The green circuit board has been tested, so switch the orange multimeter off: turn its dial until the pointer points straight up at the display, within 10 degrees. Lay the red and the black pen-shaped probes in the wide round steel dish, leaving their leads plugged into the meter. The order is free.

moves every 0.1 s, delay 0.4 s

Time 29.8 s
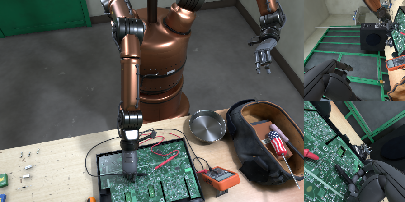C553 R478710327493598482503483402000t515529589i516546591m505537557r492534551e475629425 L591649397511561422567554551061t512510603i513411604m506463562r492466555e571583490

R539483525499484501500
R542486527499482501500
R544490527499482501500
R543495527499482500500
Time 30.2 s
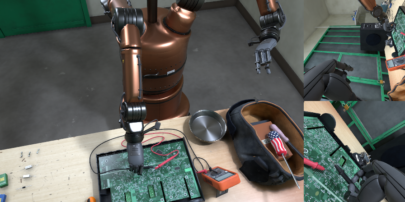C553 R487702333495598481515482403000t515529590i516546592m505537555r492535549e476619429 L591649397511561422567554551061t512510603i513411604m506463562r492466555e571583490

R542499527499481500500
R541502527499481501500
R542502527499481501500
R543503527499481500500r500501499
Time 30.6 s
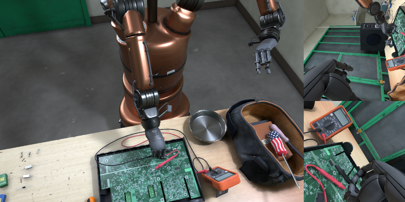C553 R506698344499598478540480411000t515529590i516546592m505537555r492535549e476611433 L591649397511561422567554551061t512510603i513411604m506463562r492466555e571583490

R541503527499481500500t500502499i500497499
R540503526499481501500m500500501r500500501
R541503526499482501500m500500502
R541503526499482500500t500503499r500499502
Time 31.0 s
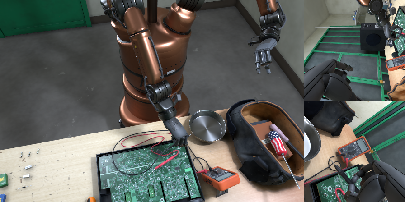C553 R522699354503597477561480424000t515529590i516546592m505537555r492535549e476610434 L591649397511561422567554551061t512510603i513411604m506463562r492466555e571583490

R536502523499483500500
R531502520499486500500
R524501516499489500500
R518501512500492500500
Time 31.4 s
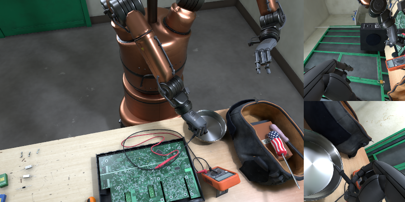C553 R540701365508597477580480444000t515529590i516545592m505537556r492535550e475612432 L591649397511561422567554551061t512510603i513411604m506463562r492466555e571583490

R509500506500496500500
hold
hold
hold
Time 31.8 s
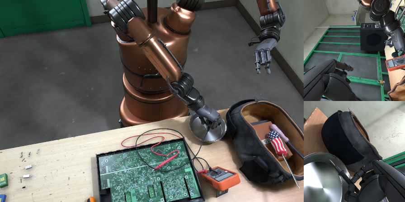C553 R553702373512597477590480461000t515529590i515546592m505537556r492535550e475617430 L591649397511561422567554551061t512510603i513411604m506463562r492466555e571583490

hold
hold
R499510500
R499521501
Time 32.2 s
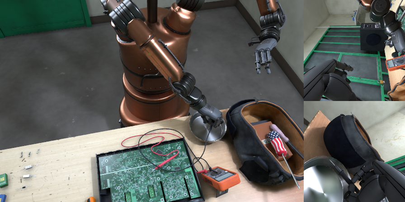C553 R554702374512597477591480463000t515529590i515546592m505537556r492535550e475618429 L591649397511561422567554551061t512510603i513411604m506463562r492466555e571583490

R499524501
R500519500
R500515500
R499513500t500502499i500498499
R499508500t500501500i500499500
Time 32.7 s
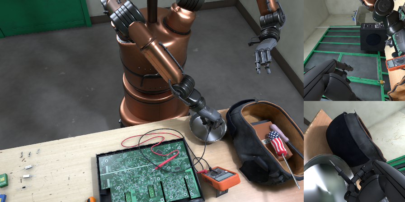C553 R554708374512597478591480463000t515529590i515546592m505537556r492535550e477622428 L591649397511561422567554551061t512510603i513411604m506463562r492466555e571583490

Rt500499500i500501500
Rt500496500i499503500
Rt500495501i499505500
Rt500496500
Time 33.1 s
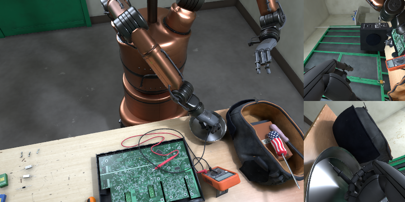C553 R554714374512597478591480463000t514529590i516546592m505537556r492535550e478625427 L591649397511561422567554551061t512510603i513411604m506463562r492466555e571583490

Rt500499500i499504499m500500502r500500502
Rt500502500i500502499m500499503r500499503
Rm500499503r500499504
Rm500499503
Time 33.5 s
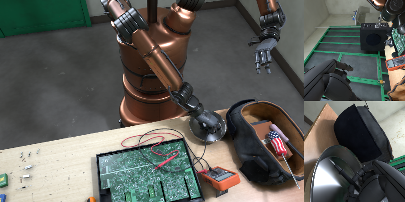C553 R554715374512597478591480463004t514526590i515549593m505537557r492535550e478625427 L591649397511561422567554551061t512510603i513411604m506463562r492466555e571583490

Rm500500502r500500502
Rm500500502
hold
R500498500m500501501
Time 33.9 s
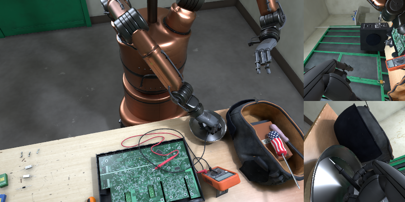C553 R554715374512597478591480463005t514526590i515552592m505536560r492534554e478625427 L591649397511561422567554551061t512510603i513411604m506463562r492466555e571583490

R500488501
R499476500t500497500i499502500
R493466495500502499500
R484463489501505499500i500502500
R474470481502509499500
R466480475502512500500
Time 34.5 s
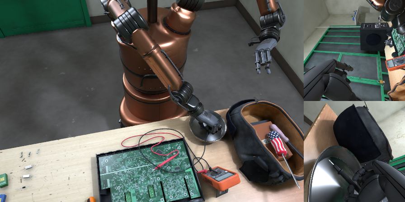C553 R554713374512597478591480463005t514527590i515552592m505536562r492534555e478624427 L591649397511561422567554551061t512510603i513411604m506463562r492466555e571583490

R462488471502514500500
R461493470502514499500
R460497470502514499500
R460500470502514499500
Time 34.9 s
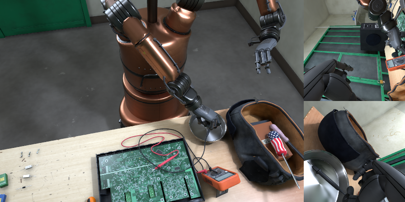C553 R547699370512597478587479456009t514524590i515555592m505537562r492534555e471616429 L591649397511561422567554551061t512510603i513411604m506463562r492466555e571583490

R460503470502514499500
R462507472502514500500
R466509475502512500500
R472510479502510499500
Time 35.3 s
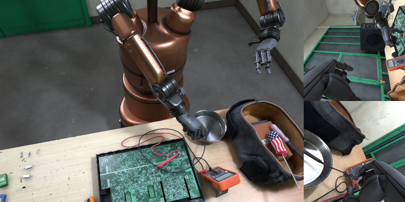C553 R528695356508597479574480436009t514524590i515555592m505537562r492534555e463614429 L591649397511561422567554551061t512510603i513411604m506463562r492466555e571583490

R479509484501508499500
R485506488500505500500
R493502494500502500500
R497500499500501500500
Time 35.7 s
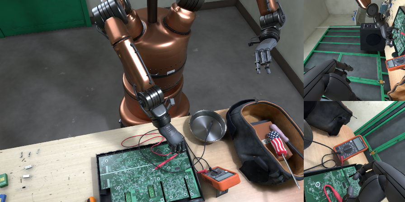C553 R513698344505598481561482423009t514524590i515555592m505537562r492534555e460618427 L591649397511561422567554551061t512510603i513411604m506463562r492466555e571583490

hold
hold
hold
hold
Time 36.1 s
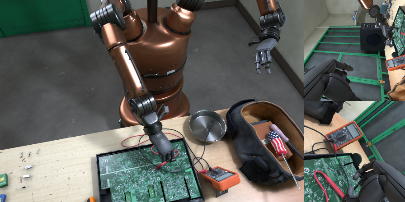C553 R507701340505598481555482419009t514524590i515555592m505537562r492534555e459620426 L591649397511561422567554551061t512510603i513411604m506463562r492466555e571583490

R502510499500499501500
R504520499501498501500
R503522499
R501518499500499500500
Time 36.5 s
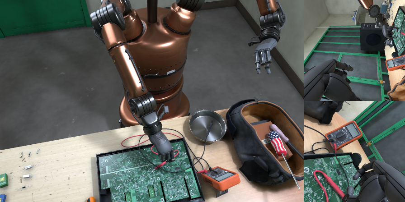C553 R507701340505598481555482419009t514524590i515555592m505537562r492534555e459620426 L591649397511561422567554551061t512510603i513411604m506463562r492466555e571583490

R501514500
R501512500
R500507500
hold
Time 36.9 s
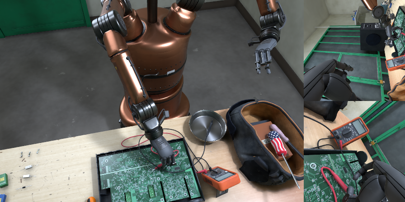C553 R508709340504598482557483420009t514524590i515555592m505537562r492534555e460626423 L591649397511561422567554551061t512510603i513411604m506463562r492466555e571583490

hold
hold
hold
R500501500
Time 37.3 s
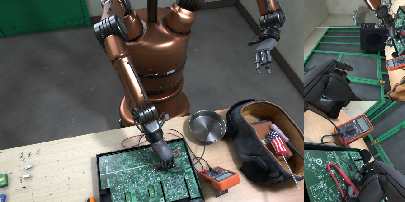C553 R509712340504598482557483420010t514524590i515555592m505537562r492534555e461629423 L591649397511561422567554551061t512510603i513411604m506463562r492466555e571583490

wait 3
R500501501
Rt500505500i500495500
R500501500
Ri500495500
Ri501494500
R500500500i501495500
Rt500497500i501494500
Rt500498500i500498499
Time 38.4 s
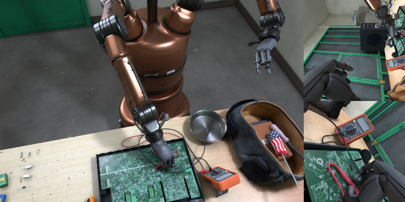C553 R508712340504598482557483420005t514526590i515552592m505537562r492534555e461629423 L591649397511561422567554551061t512510603i513411604m506463562r492466555e571583490

Rt500502499i500497498
R500501501t501505498i501496497m500500497r500500497
hold
R500501500
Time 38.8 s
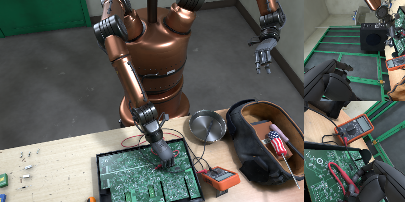C553 R508712340504598482557483420002t514527590i516546593m505537562r492534555e461629423 L591649397511561422567554551061t512510603i513411604m506463562r492466555e571583490

Rm500500497r500500498
Rr500500498
Rt500504499m500500497r500500498
hold
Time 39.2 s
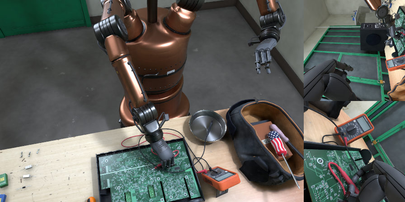C553 R508713340504598482557483420000t515528590i516545592m505537560r492534553e461629423 L591649397511561422567554551061t512510603i513411604m506463562r492466555e571583490

Rm500500498r500501498
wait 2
R503495502
R507491505
R511489508
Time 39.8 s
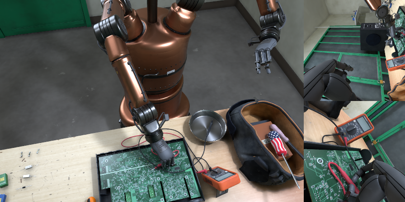C553 R508713340504598482557483420000t514528590i516545591m505537555r492534549e461629423 L591649397511561422567554551061t512510603i513411604m506463562r492466555e571583490

R513488510500499500500
R514487513500497500500
R515484516500495499500
R521480524500491498500
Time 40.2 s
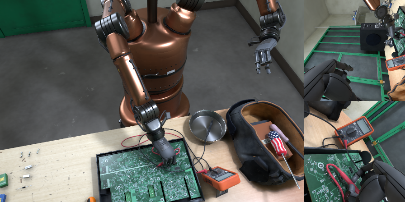C553 R511710342504598482557483420000t514528590i516545592m505537555r492535549e463625424 L591649397511561422567554551061t512510603i513411604m506463562r492466555e571583490

R527479532501488498500
R531485537502485498500
R535492540502483497500
R536499539501483497500
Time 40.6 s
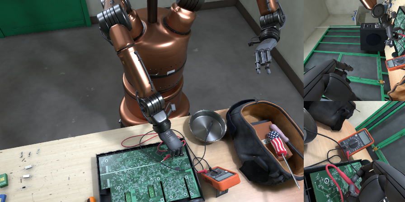C553 R517705347506598483562483423000t514529590i516545592m505537555r492535549e464621426 L591649397511561422567554551061t512510603i513411604m506463562r492466555e571583490

R536503538501484497500
R534504535502485497500
R529504531502487498500
R521503523501490498500
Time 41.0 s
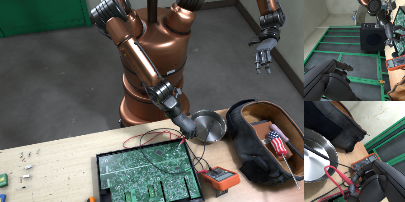C553 R533700365514598487578481441000t514529590i516545592m505537555r492535549e460616428 L591649397511561422567554551061t512510603i513411604m506463562r492466555e571583490

R515502517500493498500
R508502509500496499500
hold
hold
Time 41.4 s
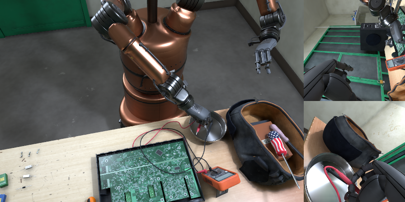C553 R545702377518598492587480455000t514529590i516545592m505537555r492535549e460619426 L591649397511561422567554551061t512510603i513411604m506463562r492466555e571583490

R499499500
hold
hold
R500511500
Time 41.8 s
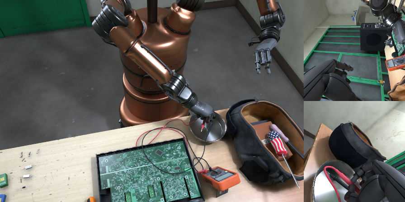C553 R548702381520598493589479460000t514529590i516545591m505537555r492535549e461622425 L591649397511561422567554551061t512510603i513411604m506463562r492466555e571583490

R501521500
R501523500
R500519500
R500517501
R499514501t501504499i500496498m500500499r500501499
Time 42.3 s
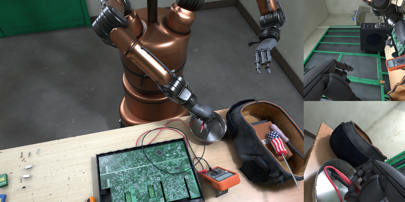C553 R548705381520598493589479460000t514529590i516545591m505537555r492535549e461623425 L591649397511561422567554551061t512510603i513411604m506463562r492466555e571583490

R500508500t501503499i500498499m500500501r500500501
R499503499t501500500i499503499m500500505r500499504
R499501499t500498501i499507500r500498507
Ri499507500
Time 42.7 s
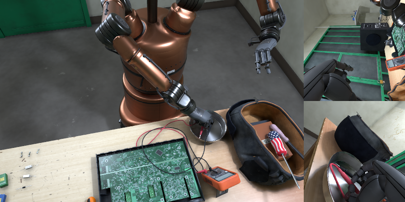C553 R548714381520598493589479460000t514529590i516545592m505537555r492535549e463629423 L591649397511561422567554551061t512510603i513411604m506463562r492466555e571583490

Rt499497501m500500502
Rt500498500i500502500m500500502
Rt500499500
R500499501501500500500m500500502
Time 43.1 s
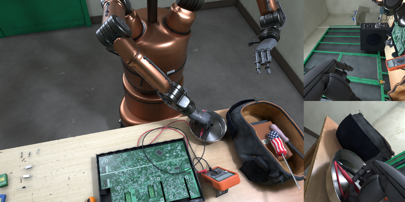C553 R548715381520598493589479460003t515528590i515550592m505537559r492534554e463630423 L591649397511561422567554551061t512510603i513411604m506463562r492466555e571583490

Ri500499500
R500500500
hold
hold
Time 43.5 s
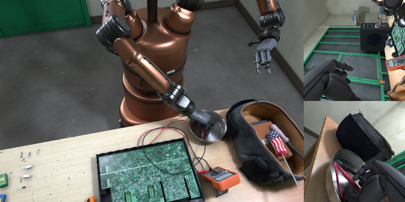C553 R548715381520598493589479459006t515526591i515553592m505537561r492533555e463630423 L591649397511561422567554551061t512510603i513411604m506463562r492466555e571583490

hold
hold
hold
R500486500t500499500i500502500
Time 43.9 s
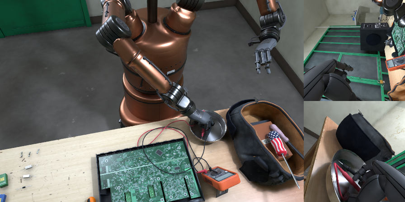C553 R548715381520598493589479459006t515526591i515552592m505537562r492533555e463630423 L591649397511561422567554551061t512510603i513411604m506463562r492466555e571583490

R499470501499500499500t499494500i499506500
R494458504497500495500t498484501i498518500
R488454507495500489500t499481508i498524510
R483459508494501485500t500478512i499529512
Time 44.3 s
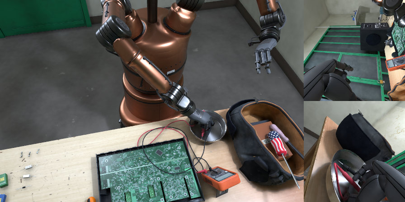C553 R548713381520598494589479459006t515526591i515552592m505537562r492533555e462629423 L591649397511561422567554551061t512510603i513411604m506463562r492466555e571583490

R481466508493501483500t500477510i500519509
R480470509492500483500t500483505
R481472509492500483500t499491501i500502500e460503506
R483476508493500484500t499497500e466505506
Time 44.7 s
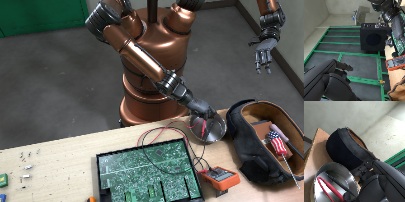C553 R545697382530595488586468460033t513510596i513573599m505537562r492533555e455620426 L591649397511561422567554551061t512510603i513411604m506463562r492466555e571583490

R485480507494500485500
R488484506495500489500
R492488504497500492500
R496494502
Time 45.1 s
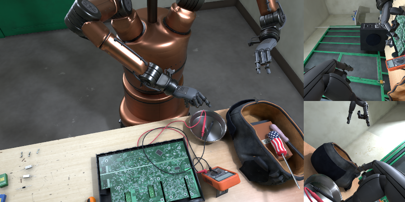C553 R538684386552582477575443465060t513490603i513589604m505537562r492533555e438618429 L591649397511561422567554551061t512510603i513411604m506463562r492466555e571583490

R499499501
hold
hold
hold
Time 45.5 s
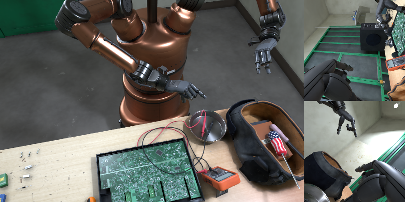C553 R534677388563572473565431469061t512489603i513589604m505537562r492533555e428620431 L591649397511561422567554551061t512510603i513411604m506463562r492466555e571583490

hold
hold
hold
hold
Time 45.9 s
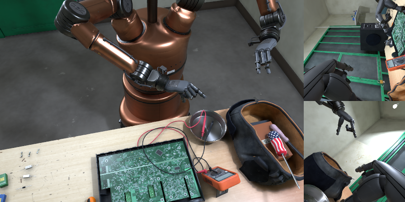C553 R534677388564572473565431469061t512489603i513589604m505537562r492533555e428621431 L591649397511561422567554551061t512510603i513411604m506463562r492466555e571583490

hold
hold
hold
hold
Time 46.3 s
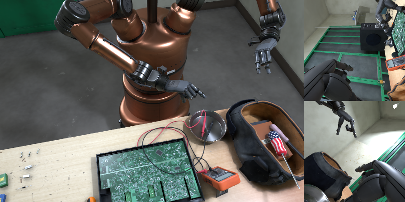C553 R534678388564572473565431469061t512489603i513589604m505537562r492533555e428621431 L591649397511561422567554551061t512510603i513411604m506463562r492466555e571583490

done
